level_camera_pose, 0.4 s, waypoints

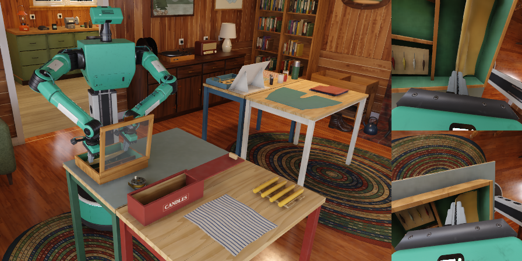R -520 856 1568, -20 96 22, -64 -29 71, 2. L -365 854 1712, -24 95 18, -65 -29 70, 2. Base. Camera 1696, 1 39 92, 100 -4 0
R370714642480596522436471571002 L409714678476595518435471570002 B500500500

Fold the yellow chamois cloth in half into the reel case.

R373722638474593527438463569000 L412722674471593523437463568003
